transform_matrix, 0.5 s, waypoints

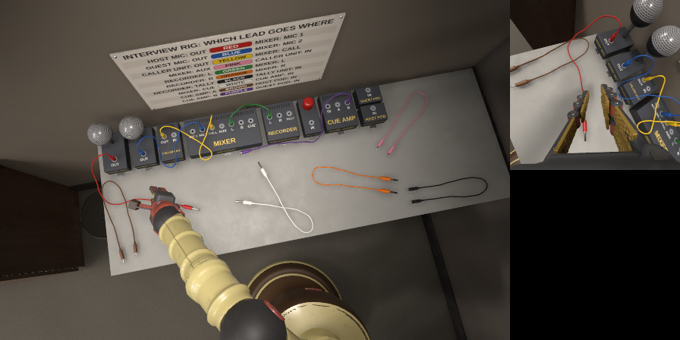R 452 564 139, 32 42 -85, 95 -14 28, 26. Base. Camera 327 219 1294, 21 3 -98, 11 -99 -1
matrix: -0.001 0.949 0.316 0.452 0.898 -0.139 0.417 0.564 0.440 0.284 -0.852 0.139; gripper: 0.026
base: 0.000 0.000 0.000

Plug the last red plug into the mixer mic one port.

matrix: 0.113 0.989 0.100 0.439 0.990 -0.120 0.069 0.465 0.080 0.091 -0.993 0.125
